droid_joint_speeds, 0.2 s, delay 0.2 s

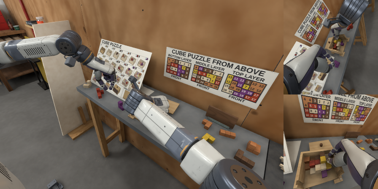R joints 67 14 -83 94 17 -84 120, 624 51 74, 35 36 -87, 84 -52 13, 0, tips 15 37 125, 16 57 126, 6 44 75, -10 40 66, -22 39 60. L joints 81 70 -75 121 82 -60 10, 500 228 177, 5 2 -100, -75 66 -2, 0, tips 15 -36 124, 16 -57 125, 6 -44 75, -10 -40 67, -21 -39 60. Torso joints 703. Camera 198 -224 516, 62 53 -59, 65 -76 0

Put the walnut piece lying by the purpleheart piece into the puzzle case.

[0.17, 0.08, 0.10, 0.13, 0.19, -0.11, -0.09, 1.00, 0.000, 0.000, 0.000, 0.000, 0.000, 0.000, 0.000, 0.000, 0.000, 0.000, 0.000, 0.000, 0.000, 0.000, 0.000, 0.09, 0.07, 0.04, 0.14, -0.13, -0.32, 0.65, 1.00, 0.000, 0.000, 0.000, 0.000, 0.000, 0.000, 0.000, 0.000, 0.000, 0.000, 0.000, 0.000, 0.000, 0.000, 0.000, -0.006]
